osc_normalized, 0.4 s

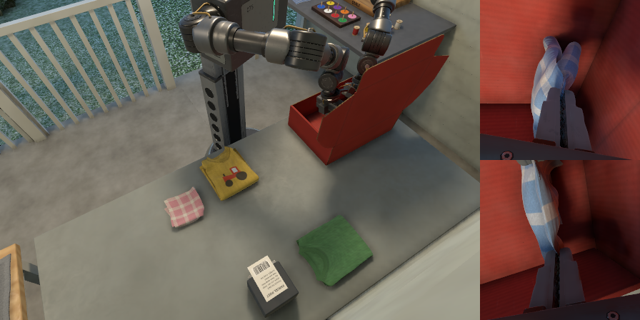R 511 -12 907, 26 -5 -96, 92 -31 26, 3. L 544 85 906, 13 -39 -91, 92 -30 26, 3. Base. Camera 776 -812 1777, -41 41 -82, 75 66 -5

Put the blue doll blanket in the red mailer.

[-0.049, 0.015, -0.040, 0.016, 0.050, 0.000, 1.00, -0.051, 0.017, -0.041, 0.014, 0.044, -0.001, 1.00, 0.000, 0.000, 0.000]
